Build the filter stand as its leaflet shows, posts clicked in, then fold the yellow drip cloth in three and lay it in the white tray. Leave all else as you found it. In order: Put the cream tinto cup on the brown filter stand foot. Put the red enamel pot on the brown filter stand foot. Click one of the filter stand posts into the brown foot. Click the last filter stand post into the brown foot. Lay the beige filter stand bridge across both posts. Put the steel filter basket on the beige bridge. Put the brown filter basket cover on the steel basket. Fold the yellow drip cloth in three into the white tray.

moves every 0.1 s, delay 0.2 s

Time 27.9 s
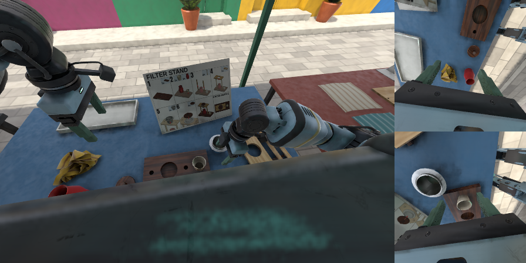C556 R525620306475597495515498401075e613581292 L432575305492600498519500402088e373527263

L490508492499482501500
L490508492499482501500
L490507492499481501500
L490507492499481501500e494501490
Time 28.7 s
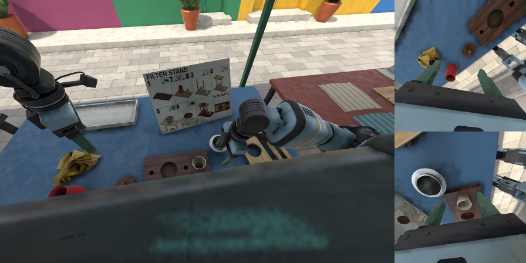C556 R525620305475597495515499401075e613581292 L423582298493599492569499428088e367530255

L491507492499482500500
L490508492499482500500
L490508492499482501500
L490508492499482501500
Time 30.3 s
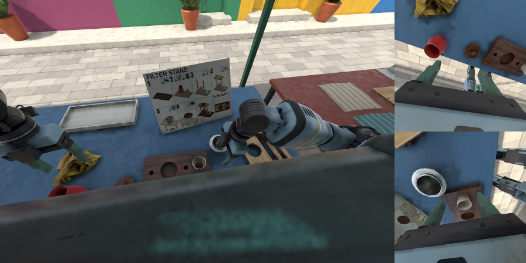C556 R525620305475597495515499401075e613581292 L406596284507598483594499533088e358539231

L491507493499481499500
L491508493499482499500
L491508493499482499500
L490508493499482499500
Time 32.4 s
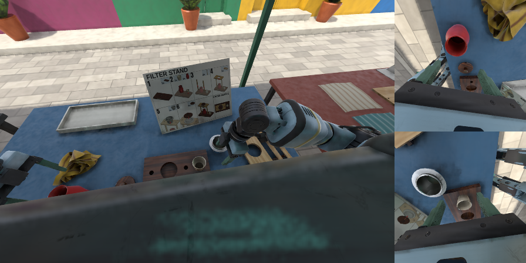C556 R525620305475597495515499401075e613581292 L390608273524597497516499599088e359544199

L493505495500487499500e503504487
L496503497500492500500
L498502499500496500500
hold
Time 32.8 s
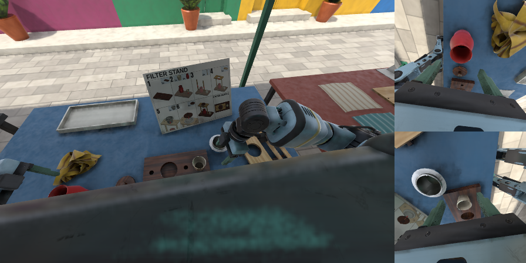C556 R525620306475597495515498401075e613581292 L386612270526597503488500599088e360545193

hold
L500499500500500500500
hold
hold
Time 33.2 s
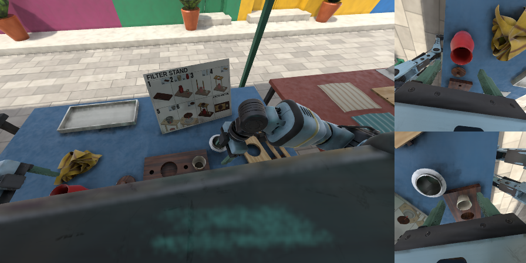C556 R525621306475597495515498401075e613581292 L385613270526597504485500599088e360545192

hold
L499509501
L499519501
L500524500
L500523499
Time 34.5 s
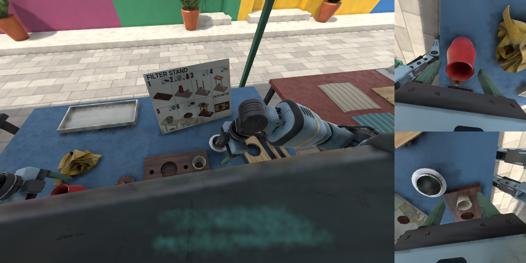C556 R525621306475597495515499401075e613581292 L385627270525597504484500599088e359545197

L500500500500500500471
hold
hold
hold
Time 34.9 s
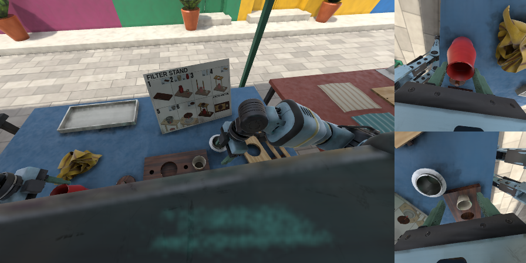C556 R525621306475597495515499401075e613581292 L385627270525597504484500599058e359545197

hold
L501487500
L504473501500501500500
L516467505500503500500
L529467509500505500500
L539473512500508500500
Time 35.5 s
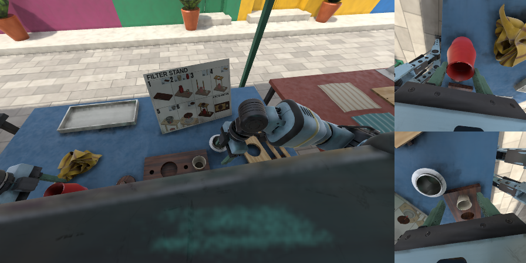C556 R525621306475597495515499401075e613581292 L386620271525597504485500599058e360545195

L545480514500509500500
L548486515500509500500
L549490516500508500500
L549493516500508500500
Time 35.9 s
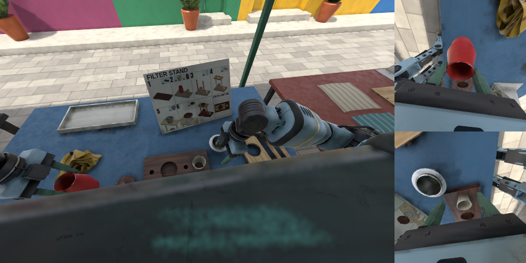C556 R525621306475597495515499401075e613581292 L404609276525597501497500600058e358544204

L549496516500508499500
L549499516500508499500e508497559
L550501516500508500500
L549503517500508500500
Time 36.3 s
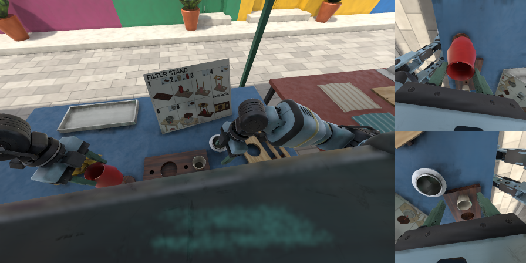C556 R525621306475597495515499401075e613581292 L426606283526597498509500600058e357543227

L549504517500508500500
L549509516500509500500
L547512516501509500500e533504553
L545515515500508500500e534505546
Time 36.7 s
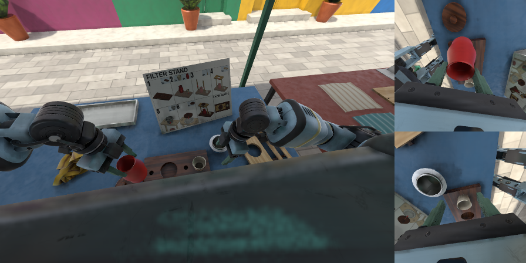C556 R525620305475597495515499401075e613581292 L449608289525597494522500598058e366542253

L541515514500507500500e534507539
L531512510501506500500
L519509506500504499500
L509504504
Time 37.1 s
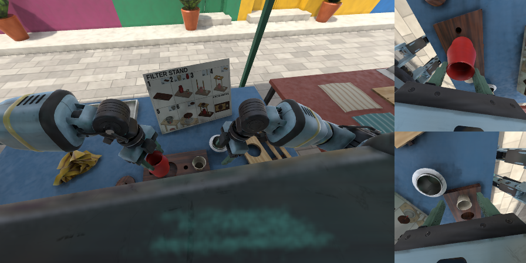C556 R525620306475597495515499401075e613581292 L468614296524597491533500594058e381545275

hold
L500500500501500500500
hold
hold
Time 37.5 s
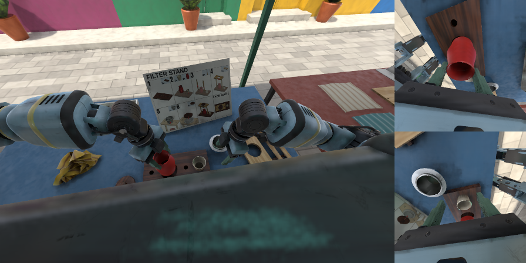C556 R525620306475597495515499401075e613581292 L472616297524597491536500593058e386547279

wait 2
L502505498
L503511496499500499500
L503514497
L501513499
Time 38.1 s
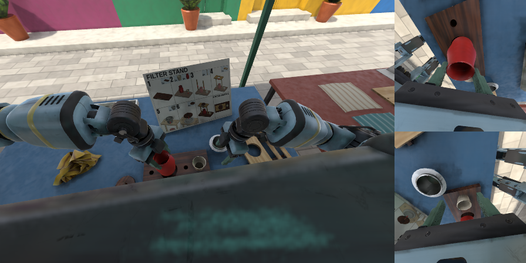C556 R525620306475597495515499401075e613581292 L472617297524597492536499593058e386547279

L500511500
L500510500
L500506500
hold
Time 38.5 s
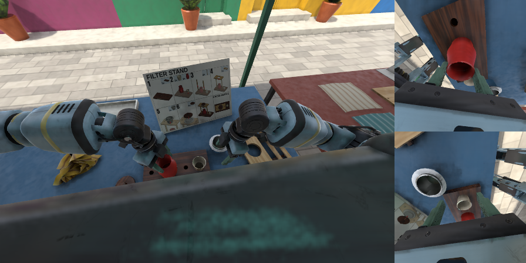C556 R525620306475597495515499401075e613581292 L473623296525596491536500593058e386551279

hold
Re501493504
R500500500500499500500e504484508
Re504479509
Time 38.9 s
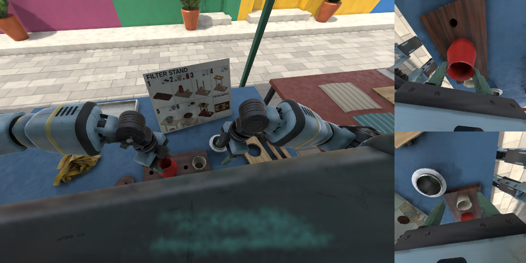C556 R525620306475597495515499401075e613581292 L473625296525596491536500593058e387552279

Re504478509
R500500499e503478509
Re502479508
Re501478507
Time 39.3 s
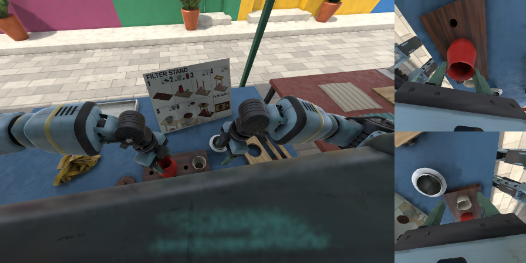C556 R525620306475597495516499401075e615573295 L473624296525596491536500593058e386552279

Re500479507
hold
hold
hold
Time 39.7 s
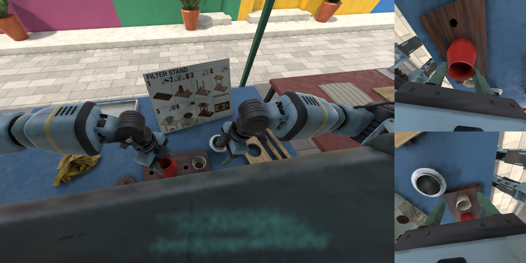C556 R525620305475597495516499401075e615564299 L473624296525596491536500593058e386552279

R508501502500505500460 L500500500500500500527
R516503504500510500500 L500498500
R523505505501514501500 L500488500
R528506506501516501500 L498476499e497484499
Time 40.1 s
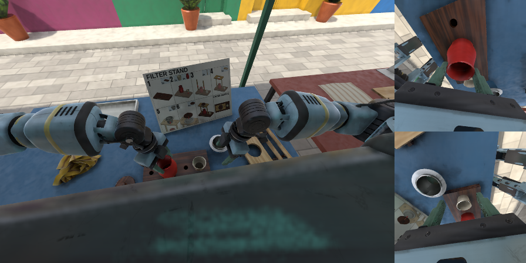C556 R527620306475597495513499401067e617563298 L473624296525596491536500593063e387552279

R531506508501518501500 L488470497e488479491
R531506507501518501500 L475470495
R530506507501518501500 L462477493
R530506507500518501500 L455484492
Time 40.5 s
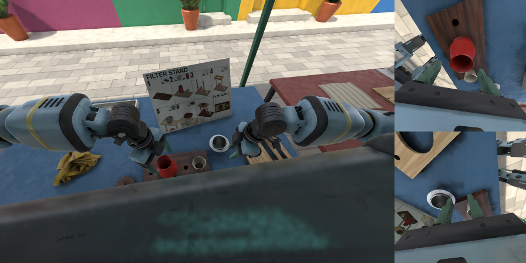C556 R536622308474596502493500400035e627561288 L472617295525596491536500593085e384546277

R531506508500519501500 L452488492
R532506508501519501500 L452489492
R532506508501518501500 L454489492
R532506508501518501500 L458490492e481494459
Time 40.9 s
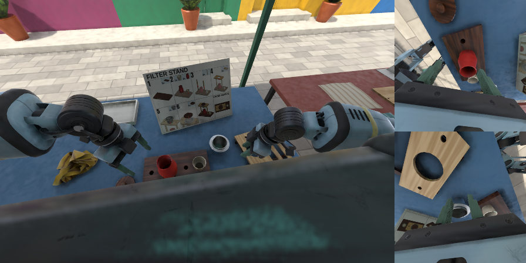C556 R552625312474596511462500408035e636557276 L452607292525596491536499593085e370542261

R532506507501518501500 L468493494
R532506507501518501500 L479495497
R532506508501519501500 L489498499500500500500
R531506508501519501500
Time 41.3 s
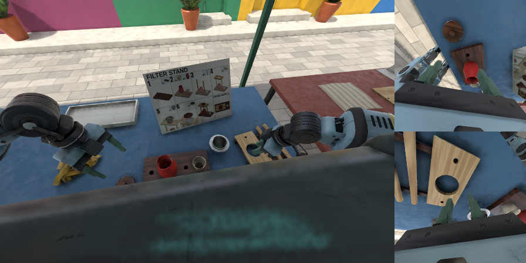C556 R566628315476595520438501422035e642552266 L434603289525596491536500593085e362541244

R532506507501518501500 L500500500
R532506507501518501500
R531506507501518501500
R529506506500516500500
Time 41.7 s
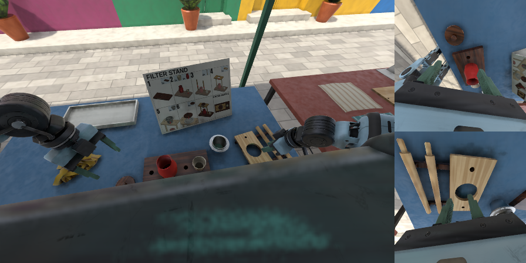C556 R580630318481594527418500442035e645548258 L431602289525596491536499593085e361541241

R522504505500512500500
R514502503501508500500
R507501502501504500500
R503501501500502500500
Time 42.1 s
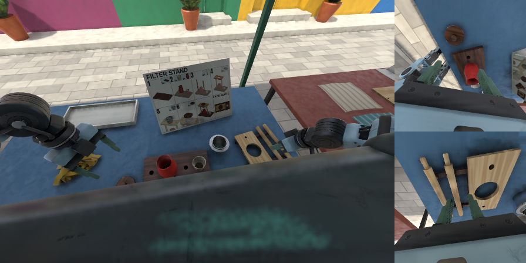C556 R592633321487594531407500463035e646545254 L431602289525596491536500593085e361541241

hold
hold
hold
hold
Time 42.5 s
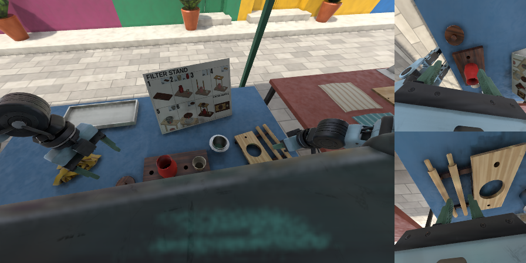C556 R594633321489594532405500468035e646545253 L431602289525596491536500593085e361541241

hold
R500509500
R500518500
R500523500500501500500
R501523500
R500520500500501500500
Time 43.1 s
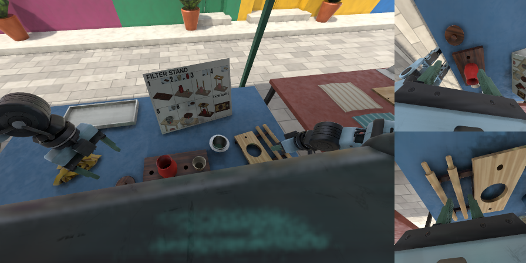C556 R594638321489594532405500468035e646546255 L431602289525596491536500593085e361541241

R500516500
R500509500
hold
hold
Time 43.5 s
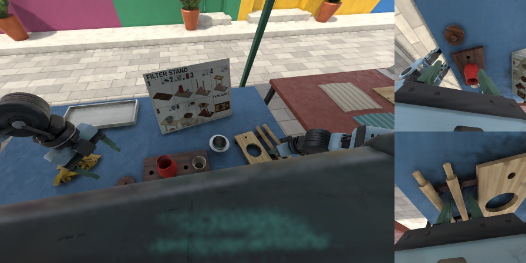C556 R595646321489594532405500469035e645550258 L431602289525596491536500593085e361541241

R500500499500500500465
hold
hold
hold
hold
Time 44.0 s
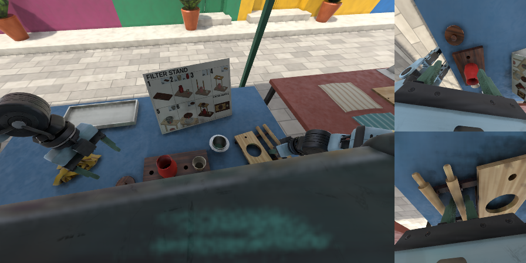C556 R595647321489594532405500469018e645551258 L431602289525596491536500593085e361541241

hold
R500486500
R500470500
R501457500498502500500
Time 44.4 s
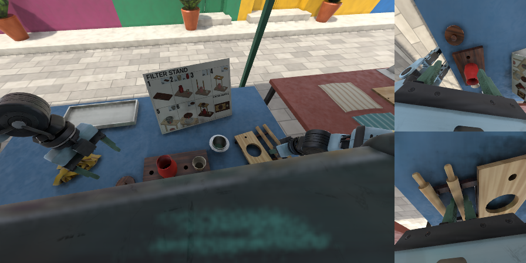C556 R595647321489594532405500469017e645551258 L431602289525596491536500593085e361541241

R501449500496504499500
R501446499493507499500
R501446498491508499500
R501446498490509499500
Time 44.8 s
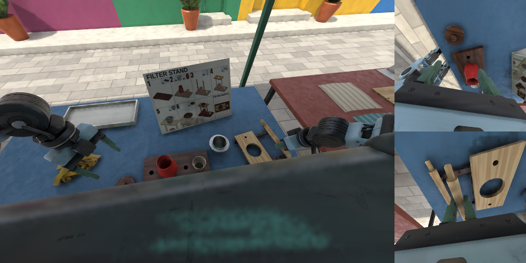C556 R595629321491595530404500472017e646544253 L431602289525596491536500593085e361541241

R502445498490509499500
R502445498491509499500
R501445499491509499500
R501445499490509499500
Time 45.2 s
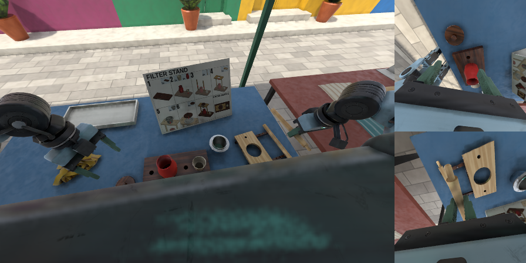C556 R595605320495598518401497485017e647540251 L431602289525596491536500593085e361541241

R500445499490509499500
R496446498489510499500e492501531
R491448496489510500500
R487457496491509500500
